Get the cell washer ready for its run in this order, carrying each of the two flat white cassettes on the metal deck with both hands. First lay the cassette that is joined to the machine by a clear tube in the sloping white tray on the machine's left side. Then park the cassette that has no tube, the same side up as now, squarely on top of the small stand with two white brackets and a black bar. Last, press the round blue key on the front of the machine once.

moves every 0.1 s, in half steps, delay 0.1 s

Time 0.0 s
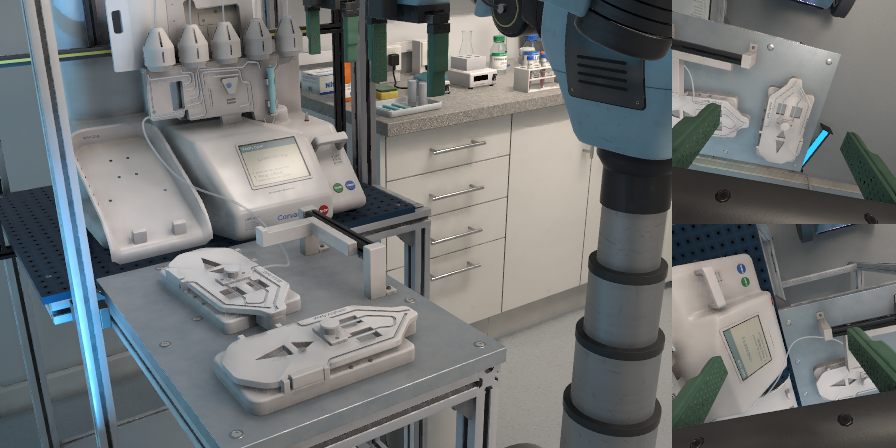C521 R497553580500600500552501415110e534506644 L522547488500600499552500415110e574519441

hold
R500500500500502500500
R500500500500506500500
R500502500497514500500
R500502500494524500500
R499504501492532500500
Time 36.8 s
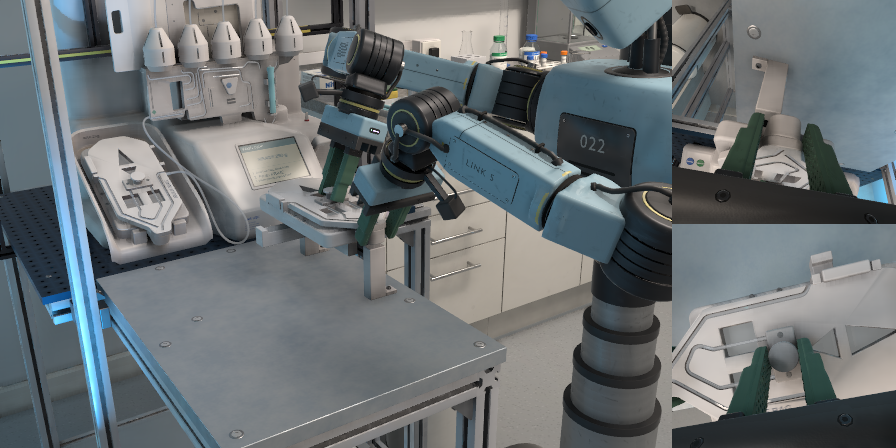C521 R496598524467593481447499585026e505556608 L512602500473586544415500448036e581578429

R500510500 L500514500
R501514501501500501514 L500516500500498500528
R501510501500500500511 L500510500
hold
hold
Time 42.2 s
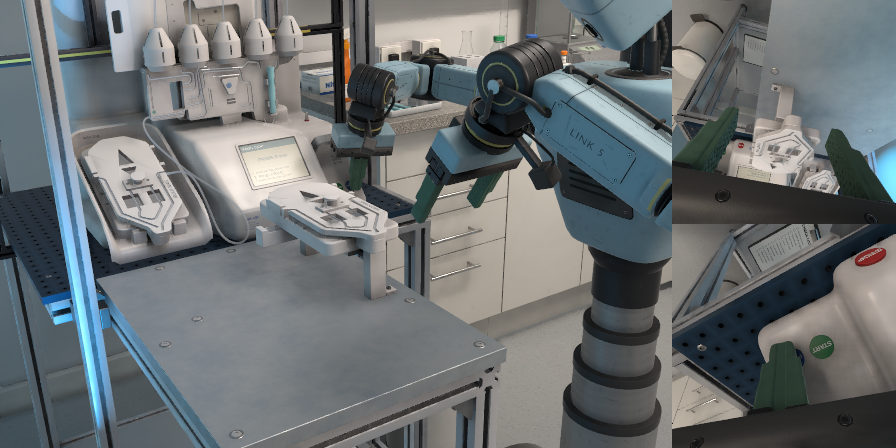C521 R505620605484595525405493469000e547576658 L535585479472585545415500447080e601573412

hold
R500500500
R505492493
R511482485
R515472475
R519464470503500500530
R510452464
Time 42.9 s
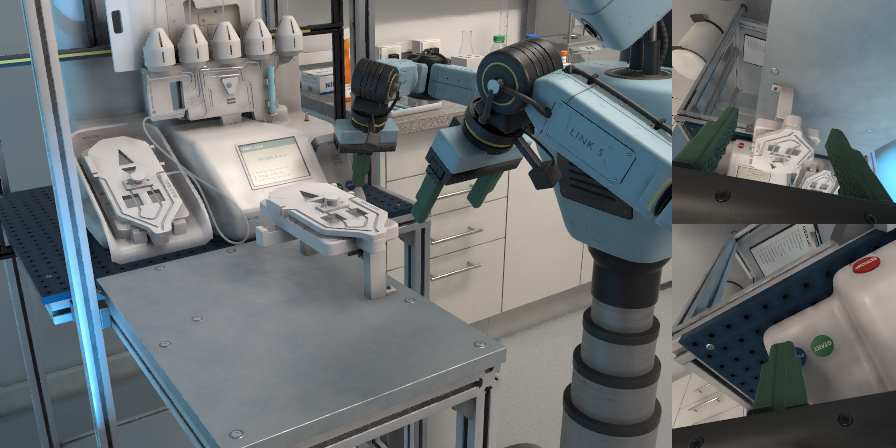C521 R507617602484595525405492469000e545575656 L534585479472585545415500447080e601573412

R501444459500500500500
R497460470
R498484489
hold
Re503496500
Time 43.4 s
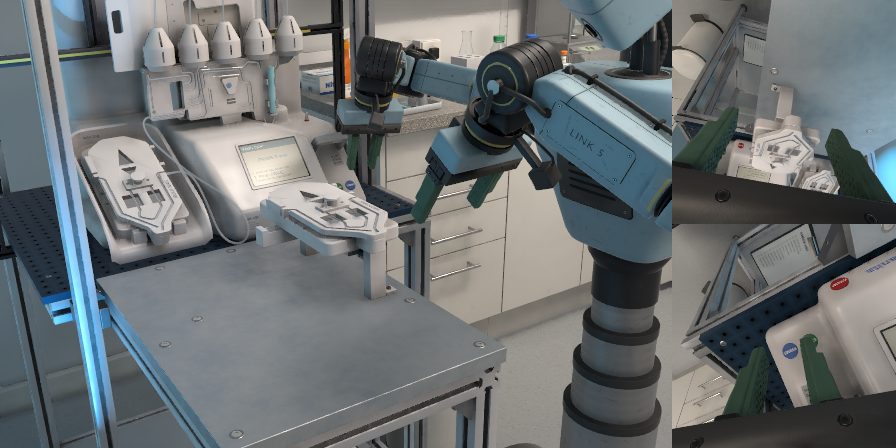C521 R508606594484595526405492470030e535572651 L534585479472585545415500447080e601573412

hold
Re501498499
Re501500499
Re501500499
R501500499e501500499
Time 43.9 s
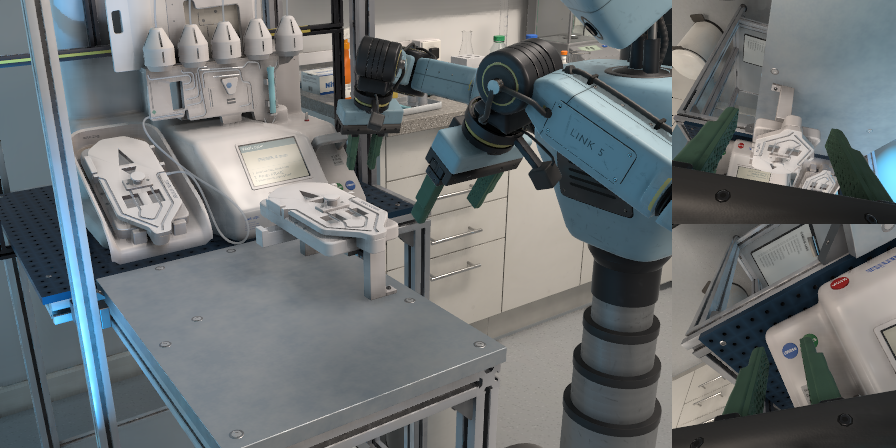C521 R508607594484595526405493470030e535571651 L534585479472585545415500447080e601572412

Re501500499
R500500500e501498499
Re501498499
Re501500499
Re501500499
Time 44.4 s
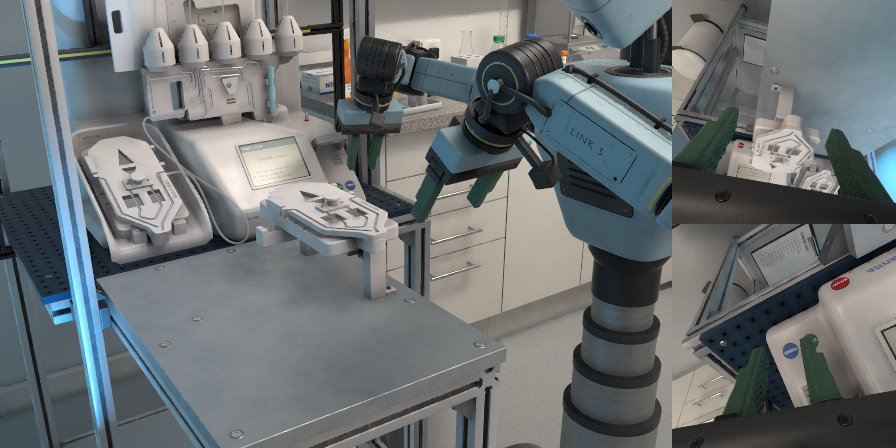C521 R508607594484595526405493469030e535571651 L534585479472585545415500447080e601572412

Re501500499
Re501498499
Re504498502
Re504498502
Re504498502
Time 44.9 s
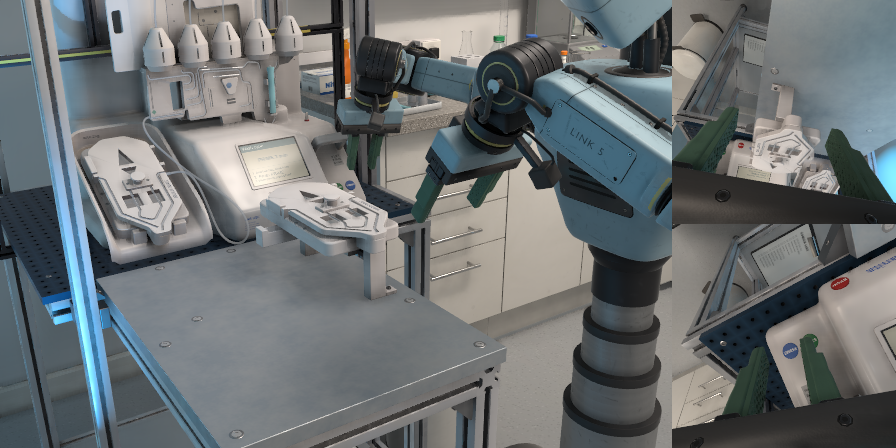C521 R508607594484595526405493470030e535571651 L534585479472585545415500447080e601572412

Re519442507
Re554330500
R499498499500500500500e565288485
R494480487504496502540e551274467
R485450460e519282443
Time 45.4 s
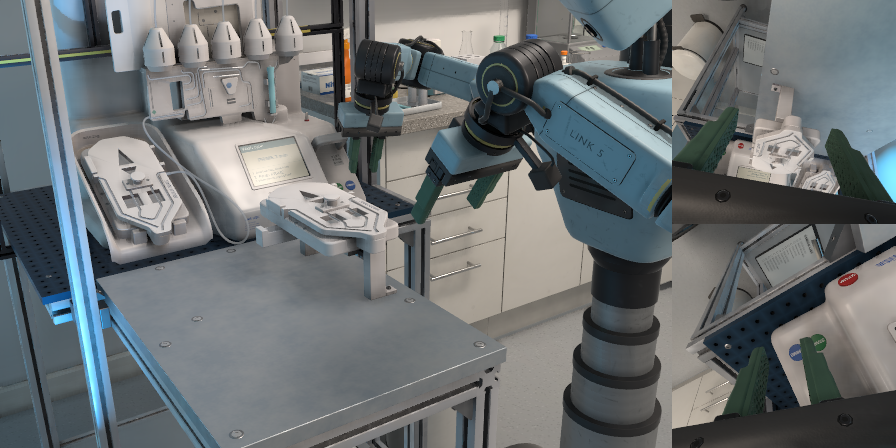C521 R510609597487596523404493474030e541566654 L534585479472585545415500447080e601573412

R479438441
R481448437
R487468444
hold
R499498496499498501500
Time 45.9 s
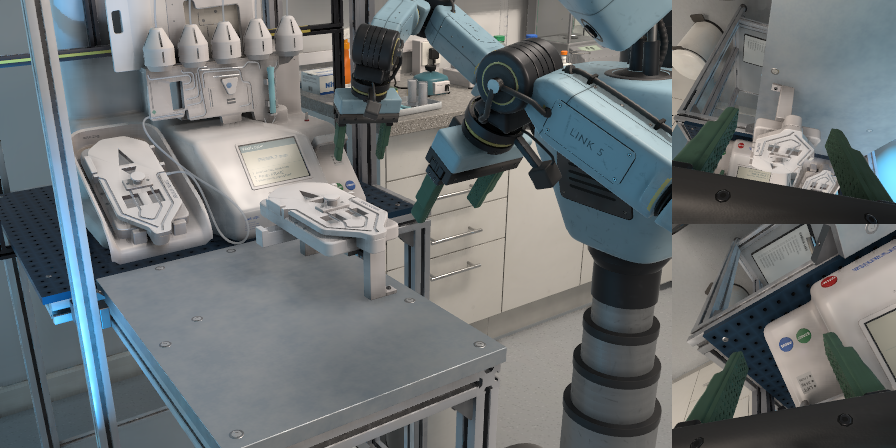C521 R507601591485595527405493470070e543538646 L534585479472585545415500447080e601573412

hold
hold
hold
hold
hold
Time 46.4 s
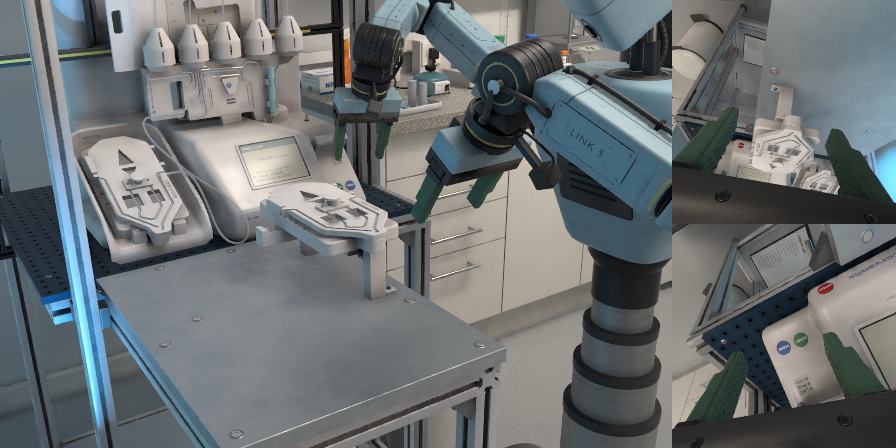C521 R507601590484595526405493469070e543537646 L534585479472585545415500447080e601573412

hold
hold
hold
hold
hold
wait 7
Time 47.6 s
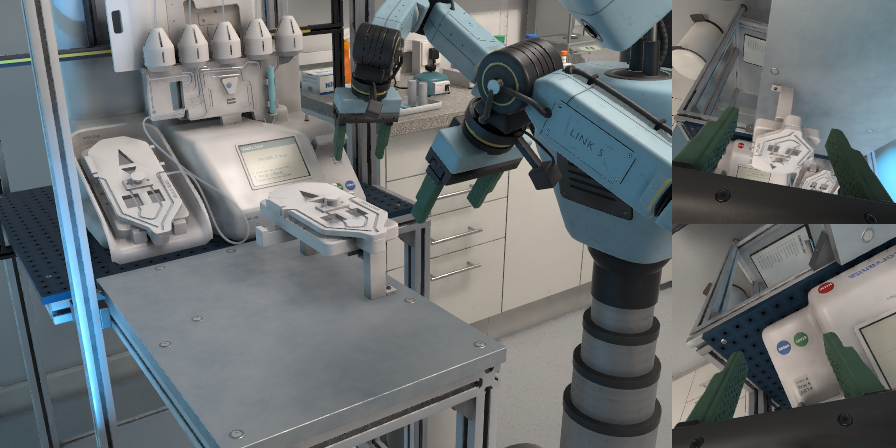C521 R507601590484595526405493470070e543537646 L534585479472585545415500447080e601573412

hold
hold
hold
hold
hold
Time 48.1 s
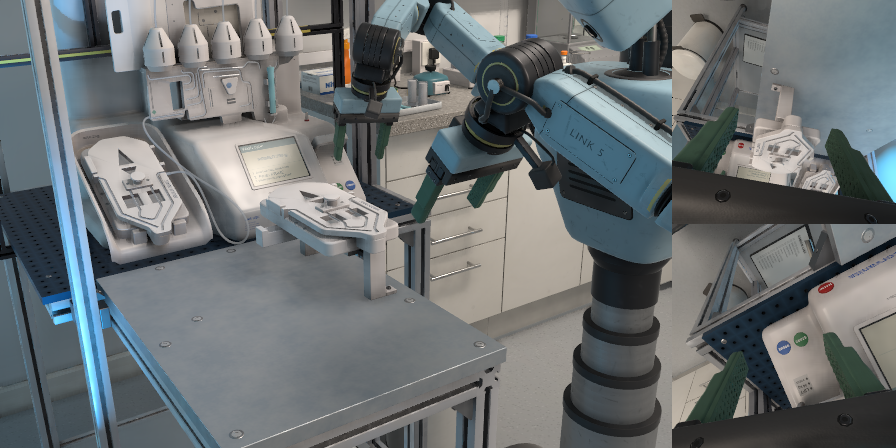C521 R507601590484595526405493470070e543537646 L534585479472585545415500447080e601573412

done
